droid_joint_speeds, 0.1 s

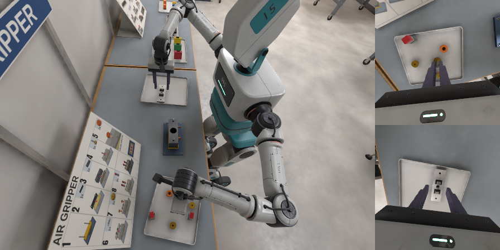R joints 127 47 -121 116 -68 78 -17, 398 -208 935, 0 1 -100, 97 -23 0, 58. L joints 83 74 -72 103 91 -102 6, 422 409 917, 0 0 -100, -39 -92 0, 11. Torso joints 295. Base. Camera 499 542 1676, -21 -52 -83, -97 22 10

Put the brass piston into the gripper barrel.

[-0.01, 0.03, -0.01, 0.00, -0.02, 0.00, -0.02, 0.55, 0.00, 0.00, 0.00, 0.00, 0.00, 0.00, 0.00, 1.00, 0.000, 0.000, 0.000, 0.00]
